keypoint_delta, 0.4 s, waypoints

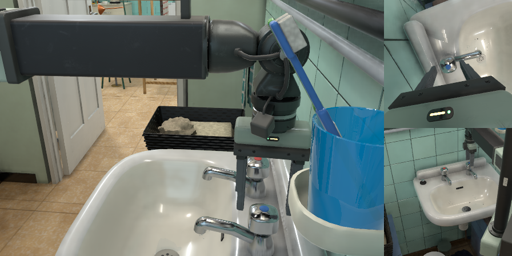R 121 350 484, 0 100 0, -98 0 18, 69. Camera 508, 0 40 92, 100 0 0

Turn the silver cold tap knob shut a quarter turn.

R500480500500499500500500500
